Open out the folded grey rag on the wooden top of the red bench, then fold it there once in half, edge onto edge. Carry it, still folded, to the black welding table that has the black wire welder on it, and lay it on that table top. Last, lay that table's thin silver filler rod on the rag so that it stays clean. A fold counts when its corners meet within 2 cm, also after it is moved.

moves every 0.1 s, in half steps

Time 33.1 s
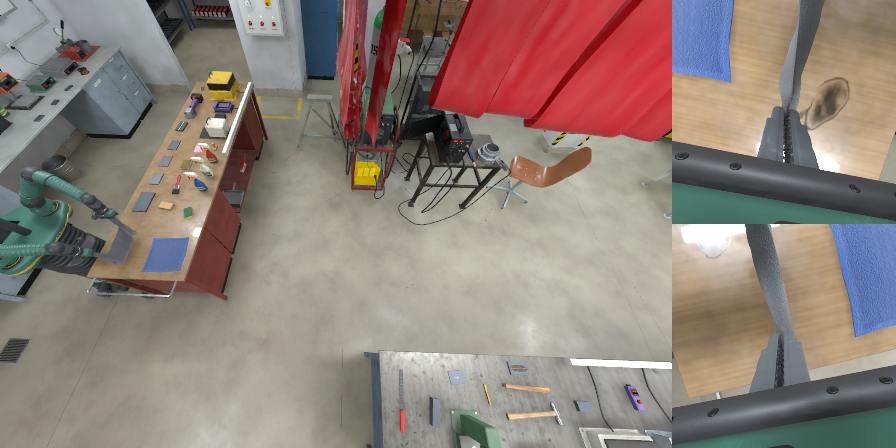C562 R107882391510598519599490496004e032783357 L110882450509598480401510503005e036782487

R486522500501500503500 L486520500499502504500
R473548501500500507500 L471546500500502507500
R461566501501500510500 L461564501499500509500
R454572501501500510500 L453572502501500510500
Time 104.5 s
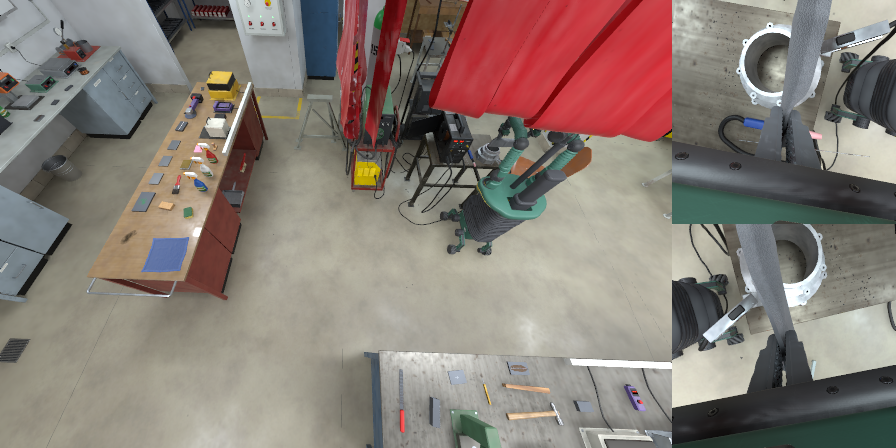C562 R940866680481596519503481598007e964801589 L887866682520596518497519402008e859801592

hold
hold
hold
hold
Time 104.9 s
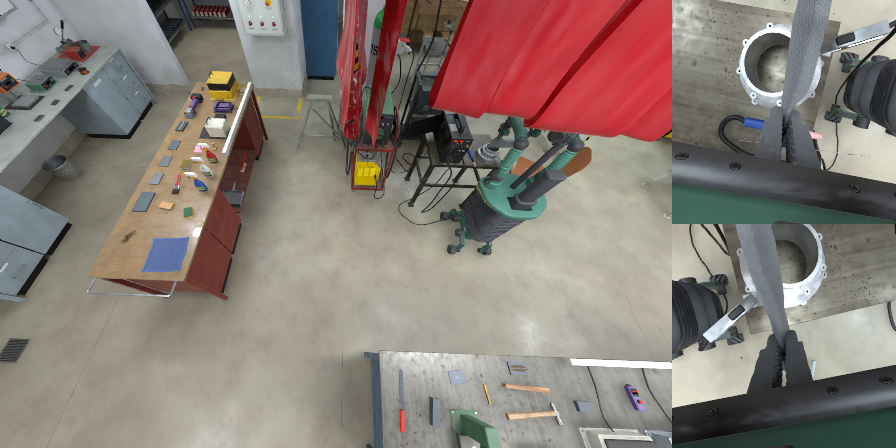C562 R940866680481596519503481598007e964801589 L887866682520596518497519402008e859801592

hold
hold
hold
hold
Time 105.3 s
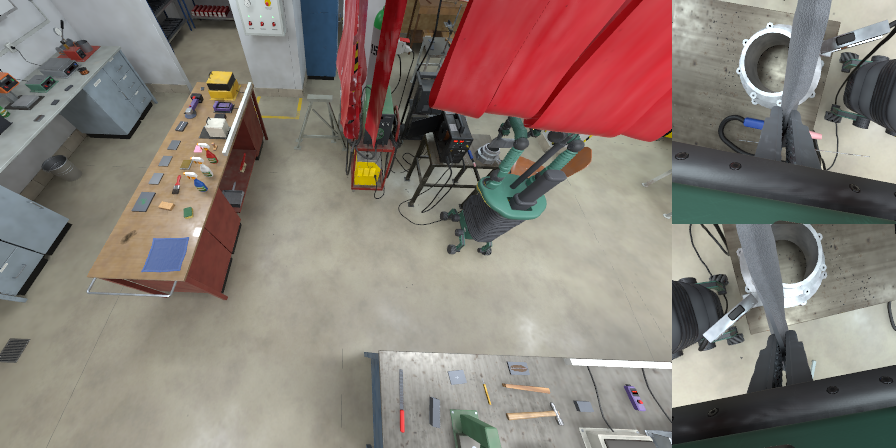C562 R940866680481596519503481598007e964801589 L887866682520596518497519402008e859801592

hold
hold
hold
R493498522504500501500 L493500522503500502500
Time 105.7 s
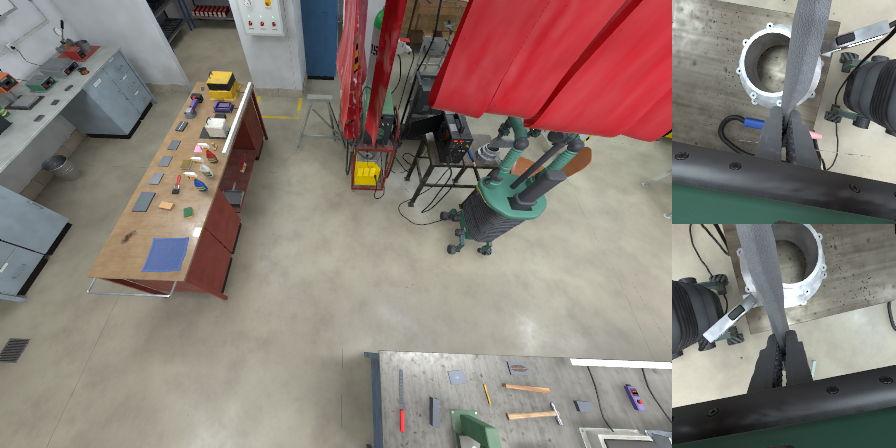C562 R940866680481596519503481598007e964801589 L887866682520596518497519402008e859801592

R485502548506500502500 L484502549506500502500
R477506578509500501500 L477506578511500502500
R471508598513500502500 L471508598512498503500
R467508605515500503500 L468508603514498504500
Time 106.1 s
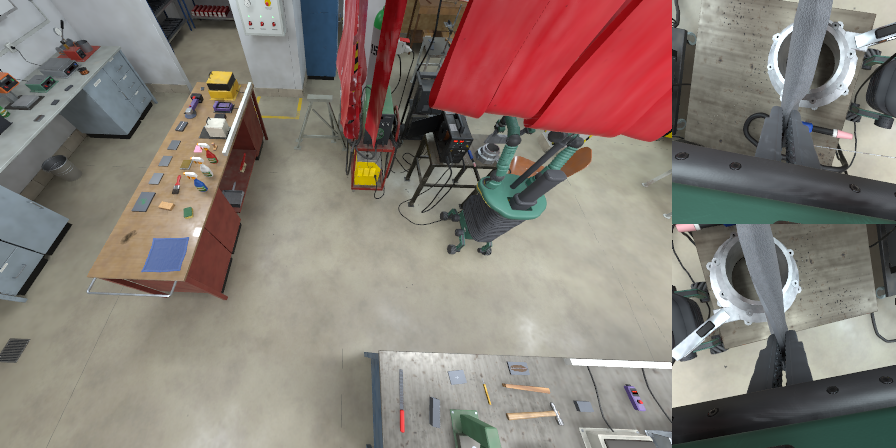C562 R935868697480595526503474597007e975806604 L882868699518595524497525403008e851804604

R466508602515500503500 L466508602516498505500
R468506603518500502500 L466508602517498504500
R469504604518500502500 L468506603517498504500
R469506604518500502500 L467508605517498507500
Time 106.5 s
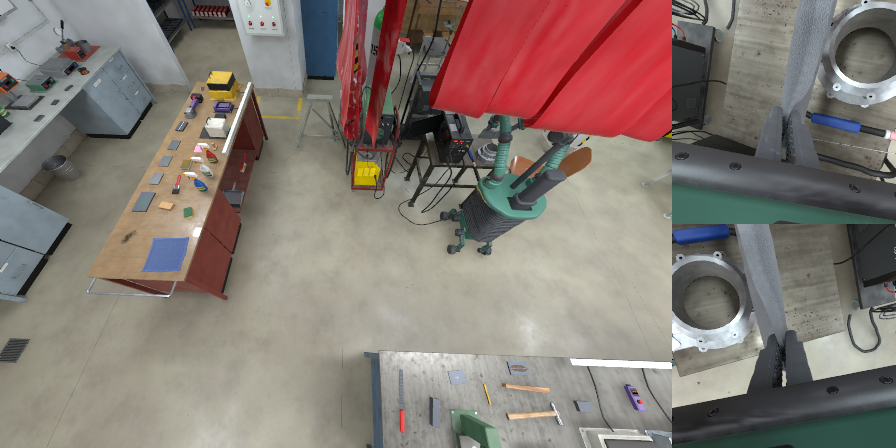C562 R928870719478591534503465594007e974816622 L875870721515593534497535406008e846812620

R469508604518500502500 L469510604517498507500
R475518603518500502500 L473520602517498504500
R483530599518500502500 L478532598518498502500
R493548591519500500500 L488550590521498502500
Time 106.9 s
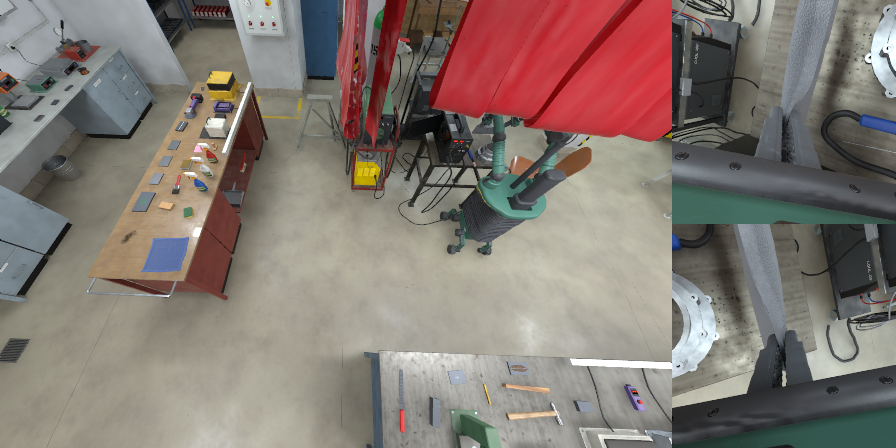C562 R923877741477587543503456590007e967828637 L870877743512589543497544410008e847823635

R500560584521500502500 L497562582521498502500
R504566577521500502500 L501568575519500500500
R506570574519500500500 L502572573519500500500
R506572574519502500500 L502574573519500500500
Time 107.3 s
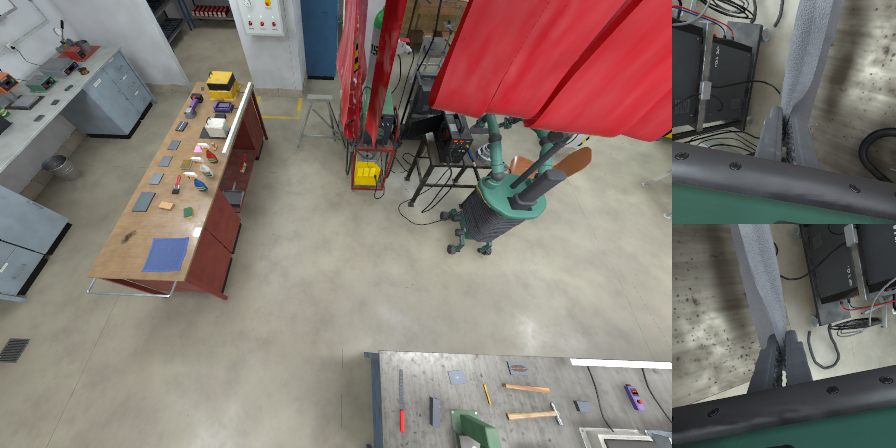C562 R923893757477582553503446584007e964839646 L870892759512584554497554416007e848833644

R505572573519502500500 L502574573517500499500
R509570570517500499500 L501572570517500499500
R507568562514500500500 L503572562517500499500
R506564530507500500500 L503566528507500500500
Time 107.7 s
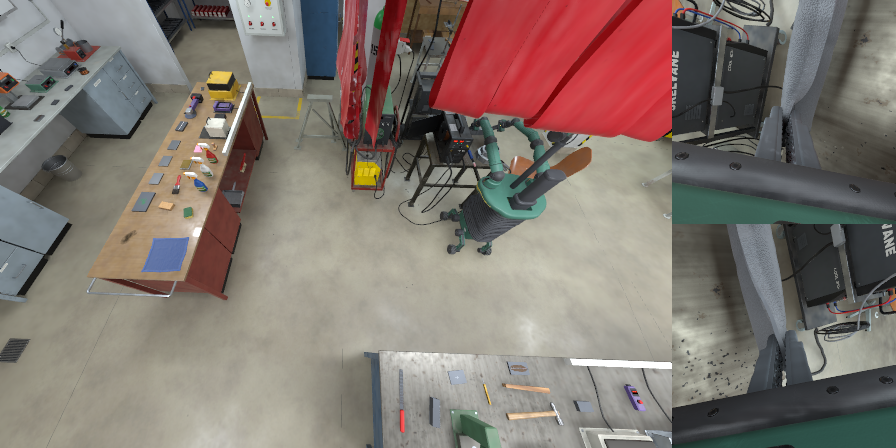C562 R923909771477577560502439579007e959855653 L870909773512578561497562421007e850848653

R506558494497502501500 L498560492494500501500
R507550468487502501500 L499550466487500501500
R504548454483500501500 L499550454484498502500
R503548449481500500500e520506499 L500548450483498501500
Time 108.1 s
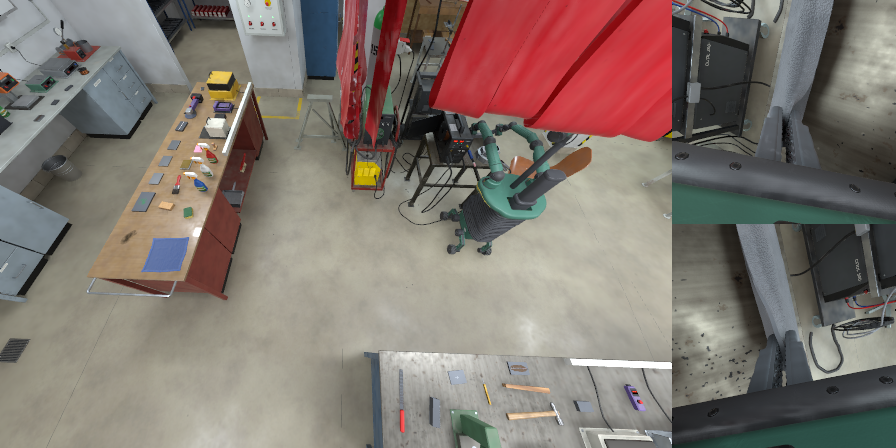C562 R923921765477582553503447585007e961858654 L870921766511584553497554416008e850851654

R501546443480500501500e523500498 L499546444480500501500
R501542441480500501500 L498542441478500500500
R501538441480500501500 L498540441478500500500
R499536447480500501500 L499536447481500500500
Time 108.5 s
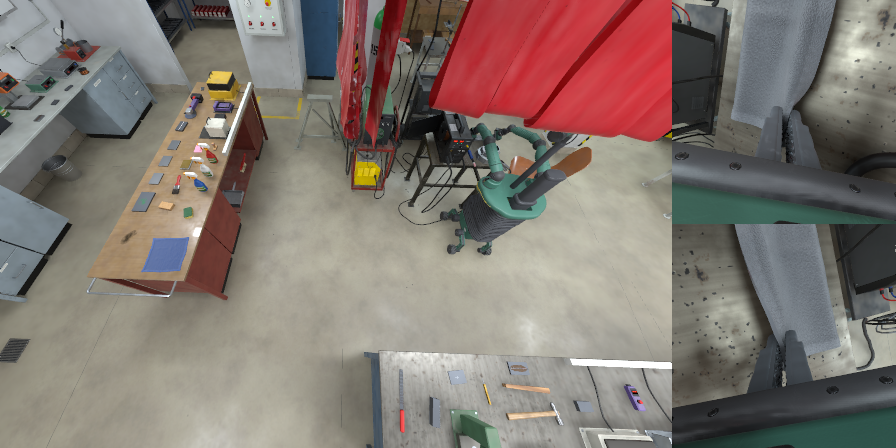C562 R923931753477588541503459591007e965856653 L870931755511591541497541409007e848849653

R500530457483500501500 L500530457483500501500e492514504
R499516473 L500516474
R500504488 L500504488
hold
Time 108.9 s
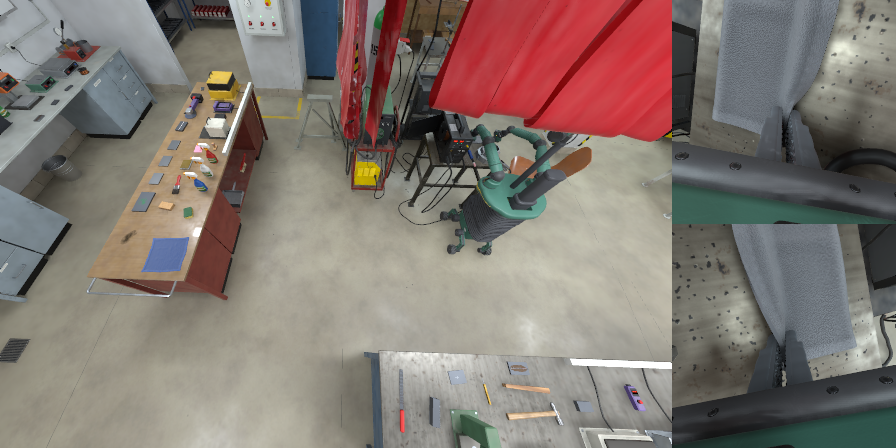C562 R923934749477590536504464593007e967856653 L870934751511593535497536407007e846849652

R502496497498500499500 L501496496
hold
hold
hold
L501496498497500501500
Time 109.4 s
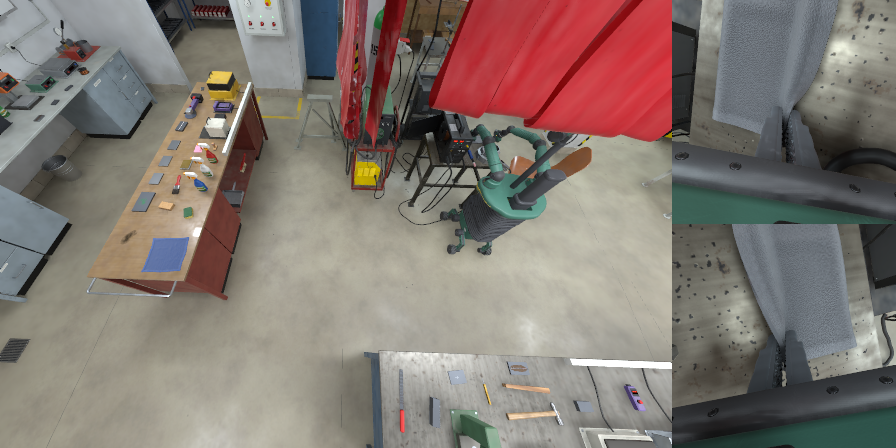C562 R923934749477591535503465593007e966856653 L870934751511593535497536407007e846849652

hold
R502498497
hold
R502496497
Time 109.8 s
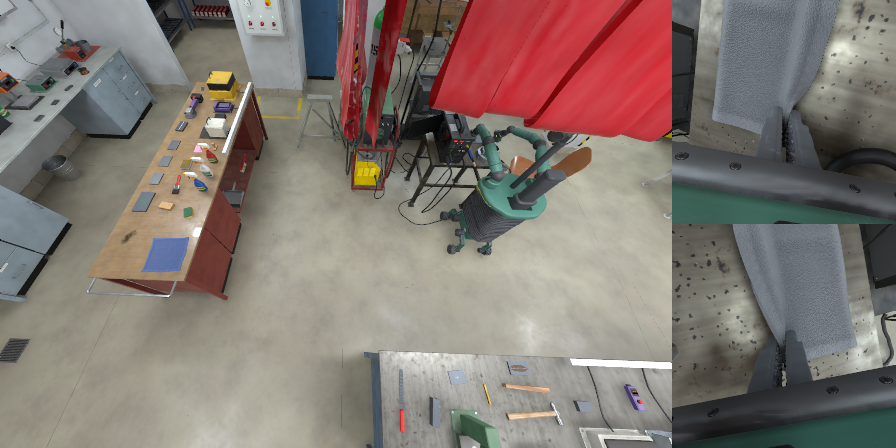C562 R923934749477591535503465593007e966856653 L870934751511593534497535406007e846850653

hold
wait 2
R502492497500500500513 L499492497501500498513
R502486497500500500523 L501488496501500498523
R501484496 L501484496
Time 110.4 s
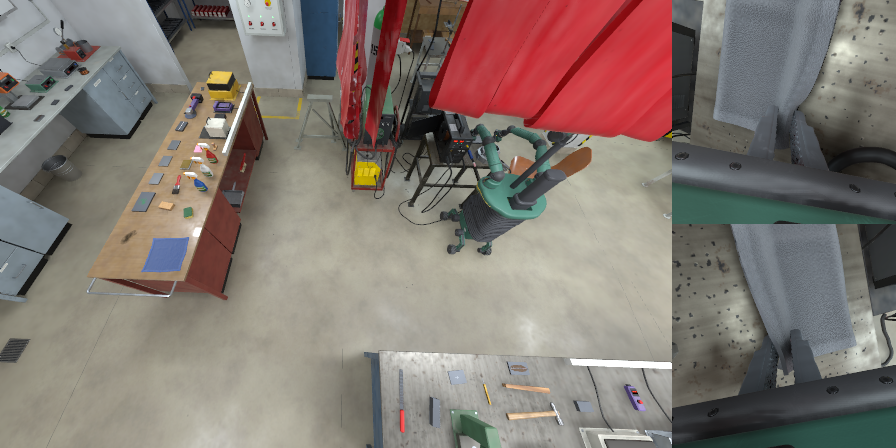C562 R923933749477591535503465593024e966855653 L870933751512593535497535406024e846849652

R501484496500500500507 L501484496499500502508
R502480494 L501480496
R504474493500500500504 L500474493500500500504
R509462487 L499460487
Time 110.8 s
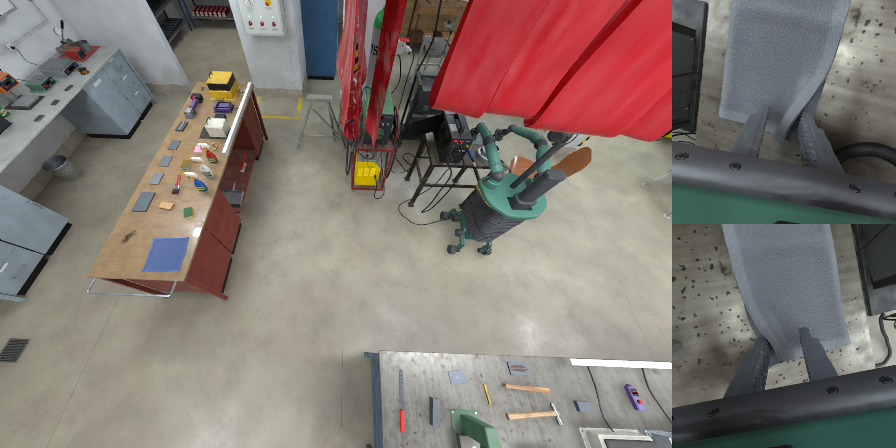C562 R924930749477591535503465593035e967853652 L870930750511593534497535406036e846847652

R509450482 L495450482
R509450482 L495450482
R507460486 L497458486
R506476492 L500474493
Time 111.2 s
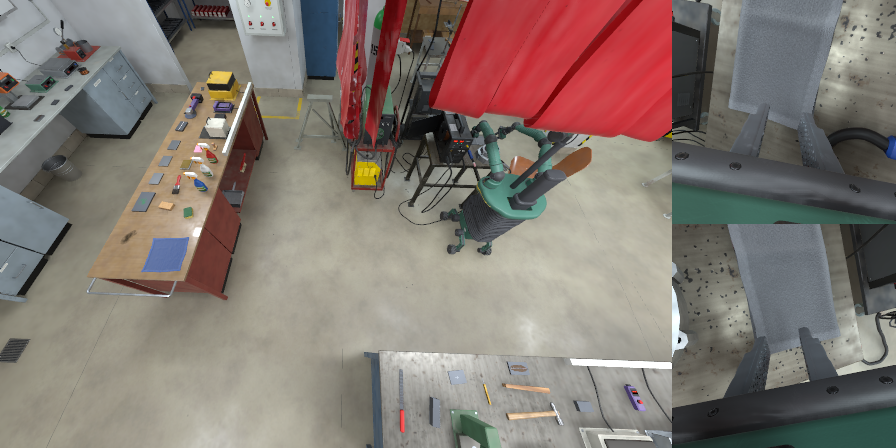C562 R925921746477591535503464593035e969846649 L869921747511593535497535406036e845841648

hold
hold
hold
hold
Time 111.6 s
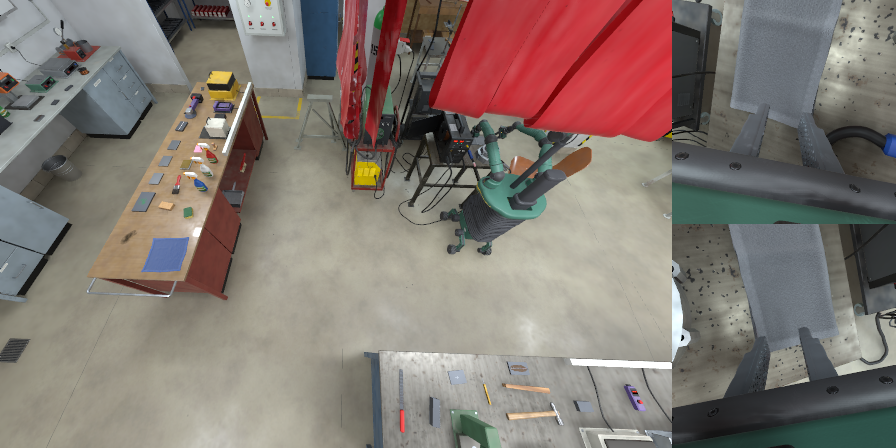C562 R926920745477591535503465593035e969846649 L869920747511593534497535406036e845841648

R515474488499500502500 L500480481498488499497
R530448477496500502500 L503462463493472496490
R549416463494498501500 L505440438488456492500
R561396451493500500500 L506430422485444490500
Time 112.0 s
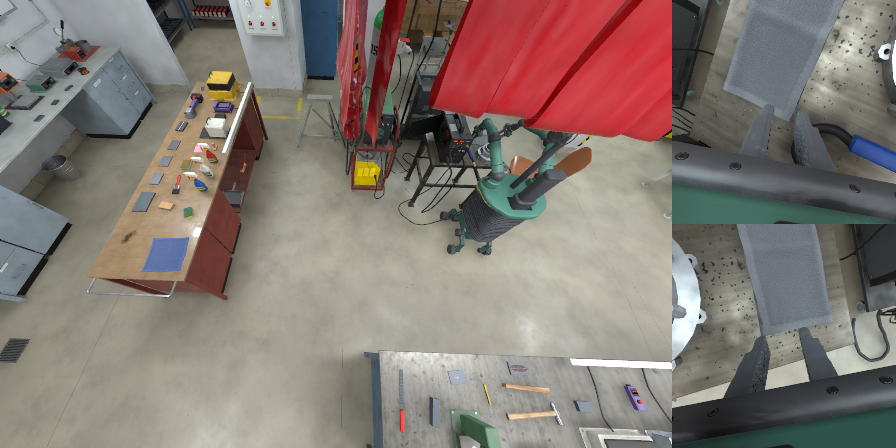C562 R933908741476592533503467594035e974840645 L869911739507595531521529407026e846833643

R568394440491508499500e534446455 L500436409483434489500
R566404429489518498500e531442446 L493454397481426490500
R564422418487530494500 L487476389478422490500
R561436411488538492500 L482494385477422492500
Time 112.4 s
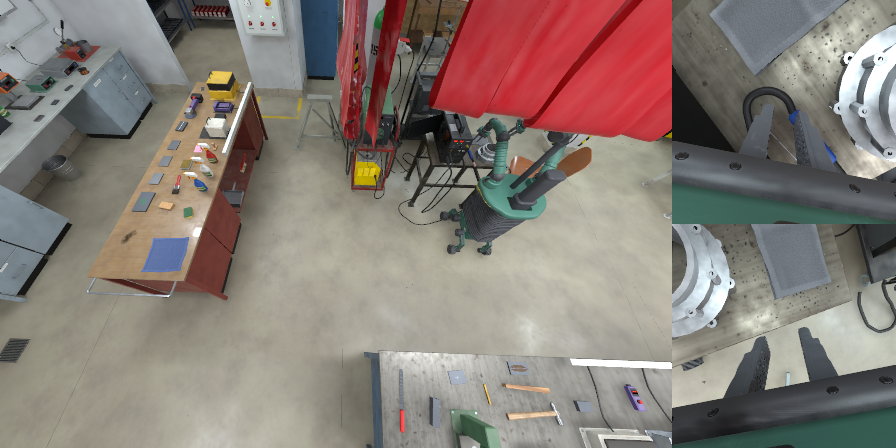C562 R947890726484594530518473595035e980826632 L867904718500598521568515428026e850819630

R558442409487540491500 L476504384477422492500
R559444407487542491500 L477508382477420492500
R560444405487544491500 L477514379478422493500
R561446401484546492500 L477524375480428494500
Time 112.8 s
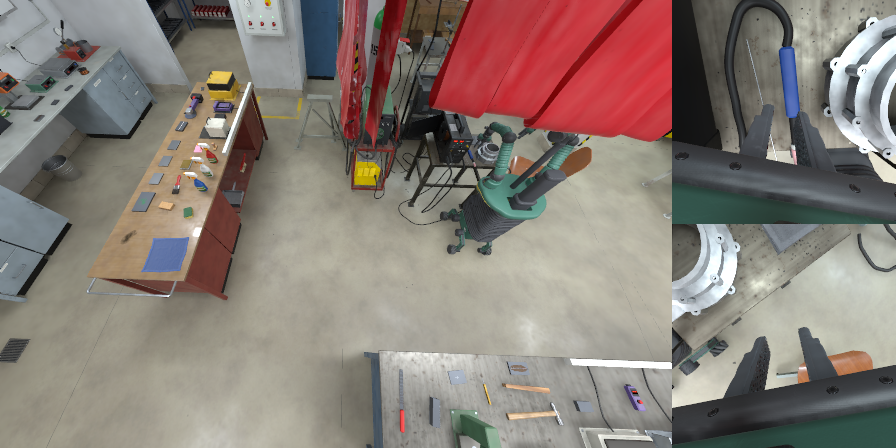C562 R959878707498597525544479587035e978812615 L862907693499600506597503474026e853810618

R556452400483548493500 L474544375486444496500
R552460403483548496500 L476566381492460497500
R548468409482546498500 L476578388497472498500
R543472416484542499500 L479576397498478499500
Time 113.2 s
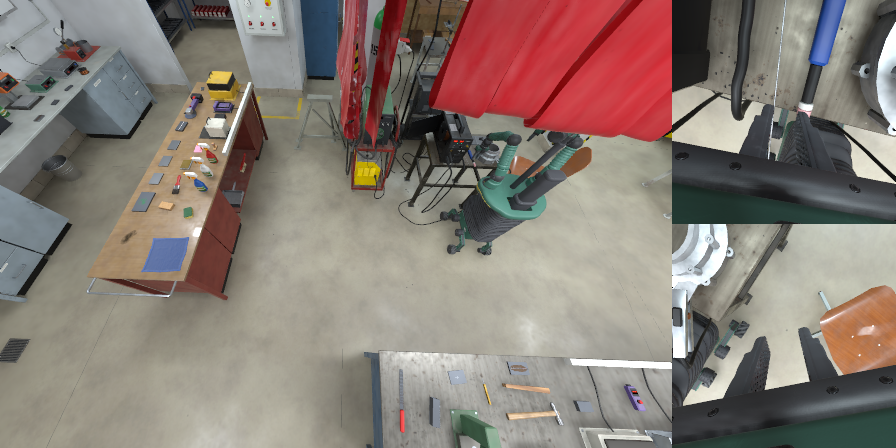C562 R969871687506599513571487570035e972805601 L857921669500600501600500502026e854805607

R533478435486534500500 L484558420497484501500
R523484455490524501500 L489538445497490501500
R513492477493512500500 L494518472
L499504490500498500500
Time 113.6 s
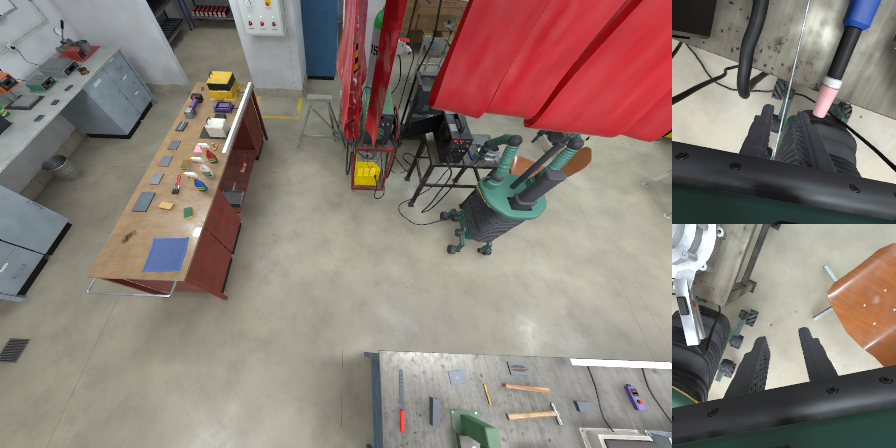C562 R973868680507600506580490560035e969803597 L855928659500600500600500509026e854804604

hold
hold
R499496497
L500508500
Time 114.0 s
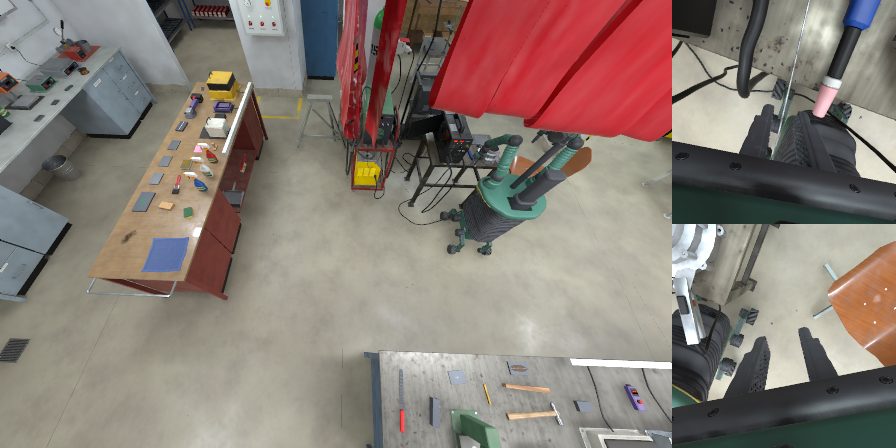C562 R973868680507600506580491560035e969804597 L855929659500600501600500509026e854804604

L500526500498498499500
L501536498
L501532498500498500500
L501526498
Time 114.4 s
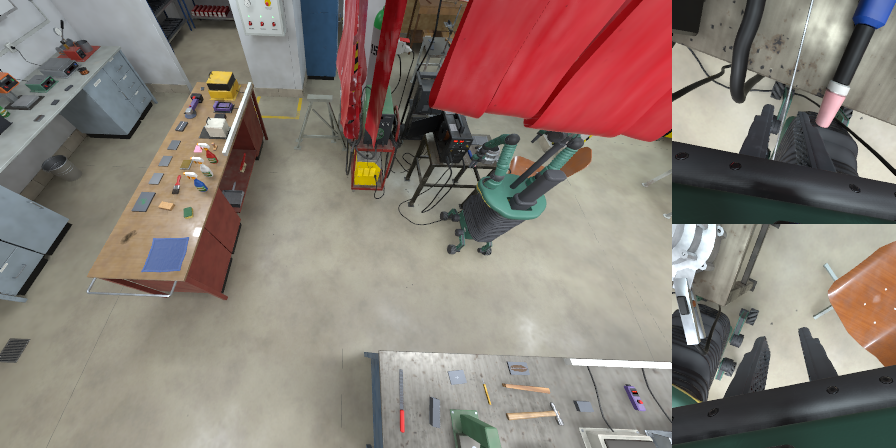C562 R973868680507600506580491560035e969804597 L855935660500600499599500510026e853806610

L501524498
L501518498
hold
hold
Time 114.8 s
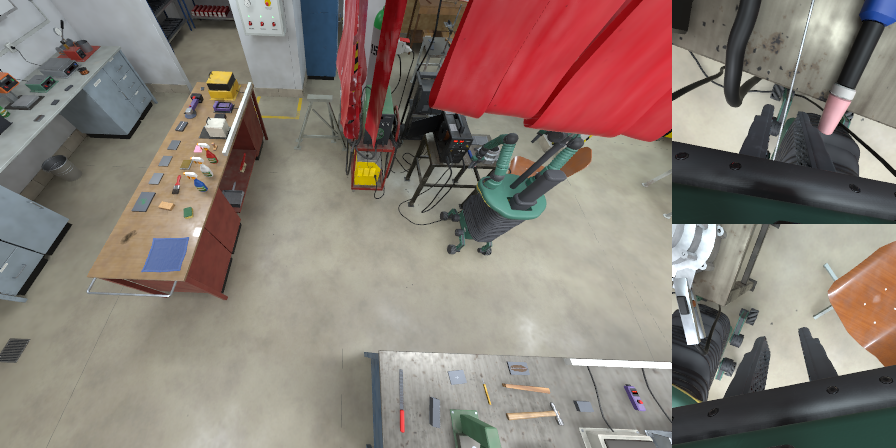C562 R973868680507600506580491560035e969804597 L856939660500600500599500511026e852808613

hold
L500496500500500500475
hold
hold
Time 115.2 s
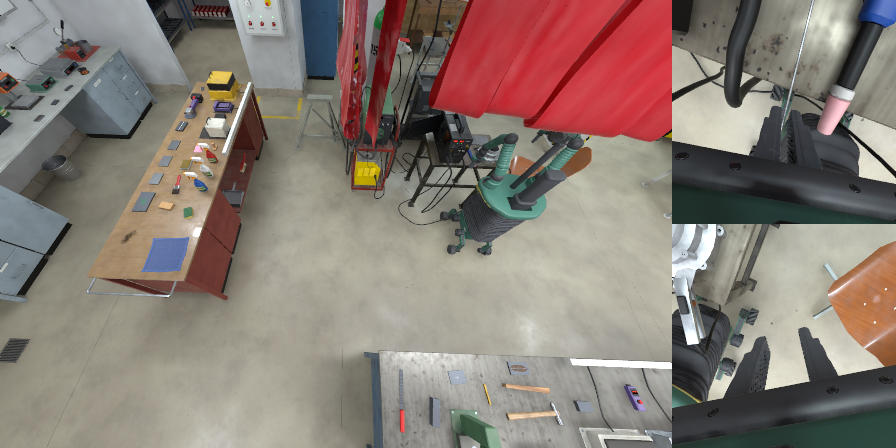C562 R973868680507600506580491560035e969804597 L856939660500600500599500511003e852808613

L499498497
hold
hold
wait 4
L499472497
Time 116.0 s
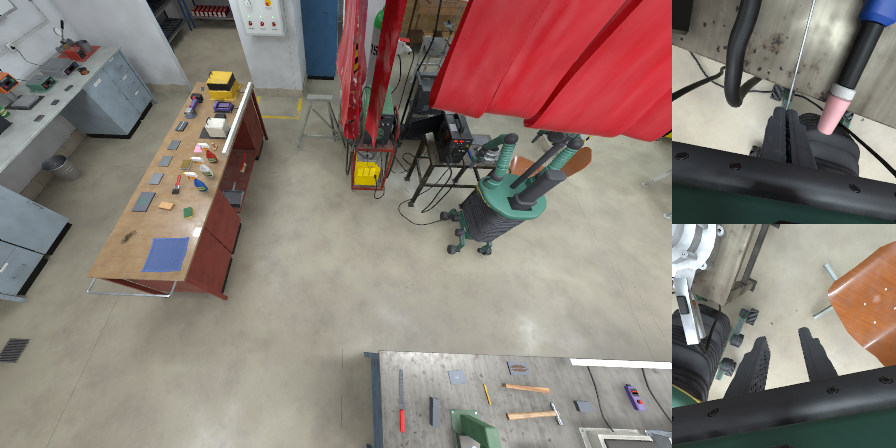C562 R973868680507600506580491560035e969804597 L856939660500600500599500511002e852808613

L501440498
L502406501
L504384505500504500500
L516374520500514500500
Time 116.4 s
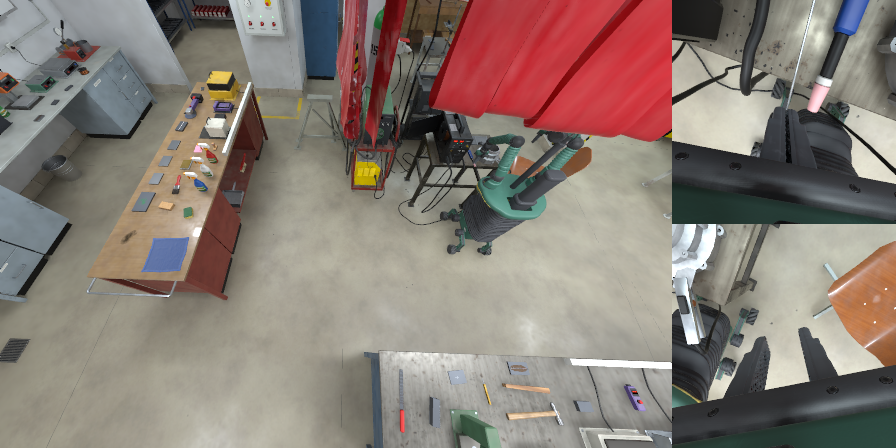C562 R973868680507600506580491560035e969804597 L856922660500600501600500510002e856803600

L530376539498526499500
L542384556498536499500
L549394571500544500500
L552408585503554502500
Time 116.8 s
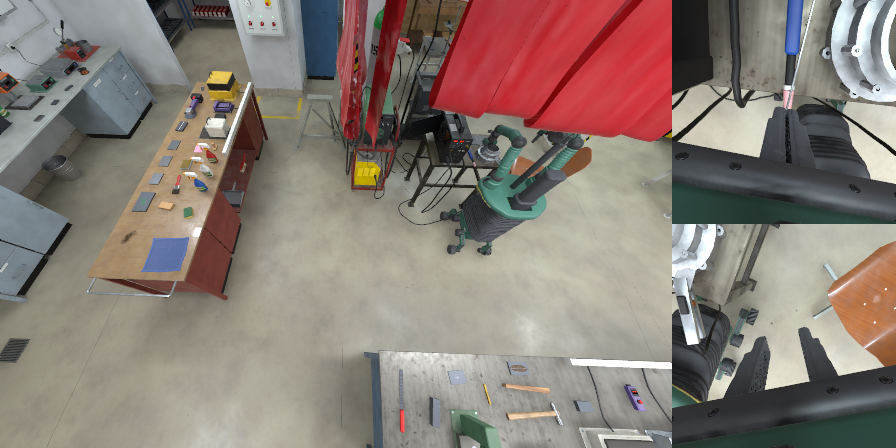C562 R973868680507600506580491560035e969804597 L865895673500600501598501481002e858802598

L551422594507562504500
L543450598512570508500e488522569
L534476601515574510500
L528492602518576512500
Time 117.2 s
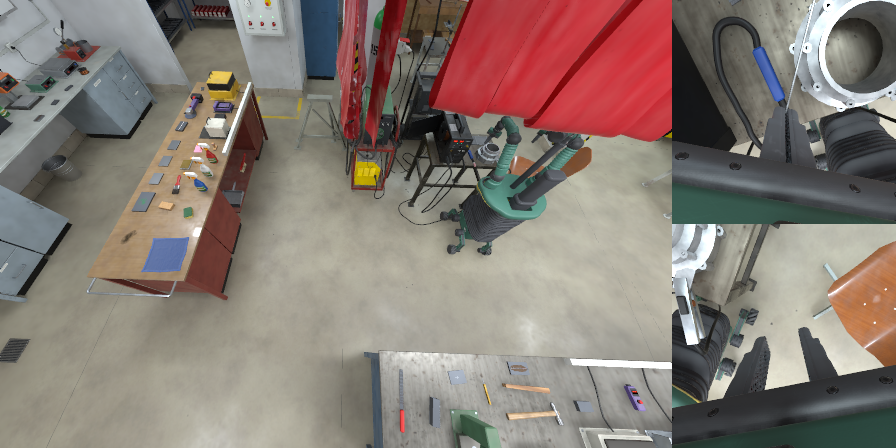C562 R973868680507600506580491560035e969804597 L873886694496600509577509436002e856806611

L528500600520576513500
L526504599523576513500
L525506600523578513500
L526514606523576513500
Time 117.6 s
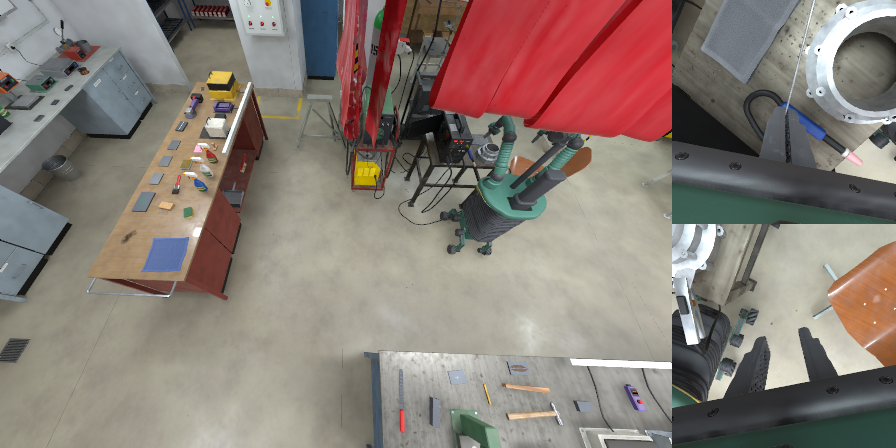C562 R973868680507600506580491560035e969803597 L879887715496597525531525408002e856812622

L524526612523570513500
L518552610521552509500
L513578604520534506500
L507596598518516502500
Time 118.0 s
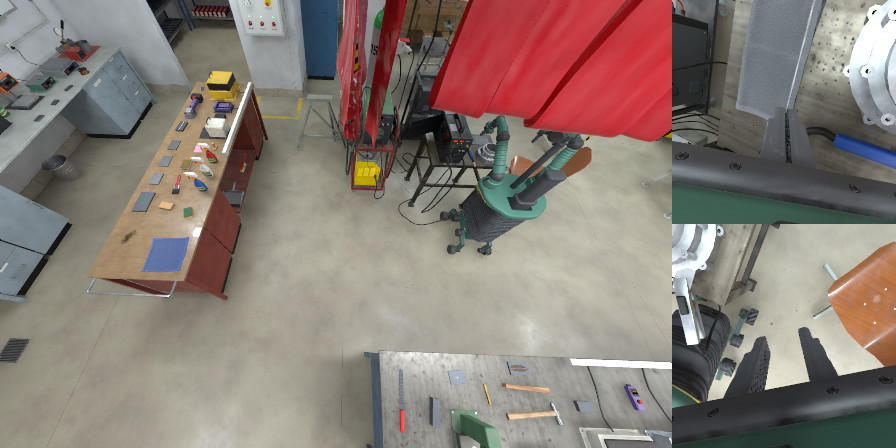C562 R973868680507600506580491560035e969803597 L882900737501593538498538407002e855824636

L504602592517506499500
L504602584516502498500
L503594576514500500500
L500574558512500500500
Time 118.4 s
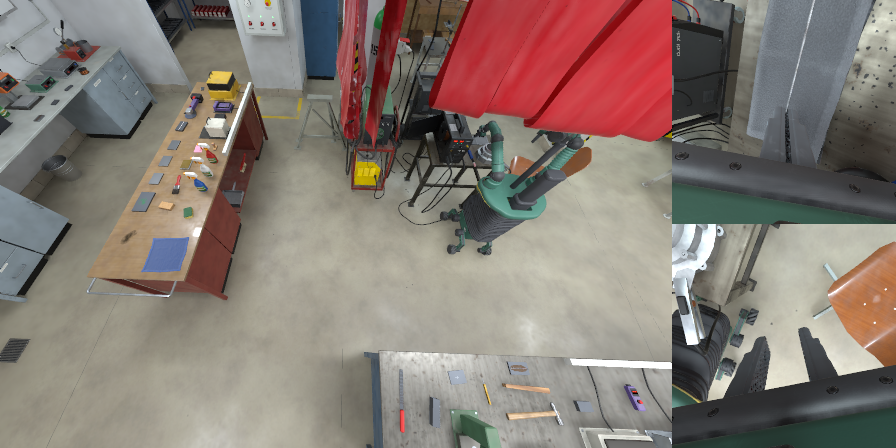C562 R973868680507600506580491560035e969803597 L883920754502589545497545411002e858840649

L502550540509500501500
L501524520
L502508504503500499500
hold
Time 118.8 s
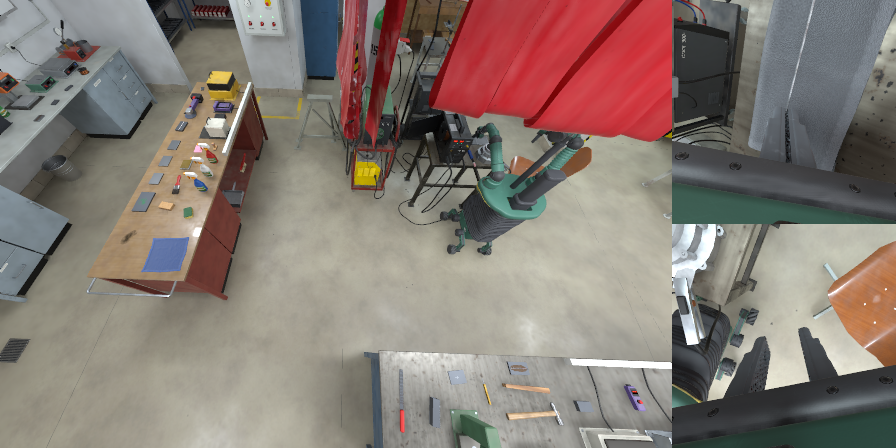C562 R973868680507600506580491560035e969803597 L883926758502588548497548412002e860846652

hold
hold
L498516503
L500532507
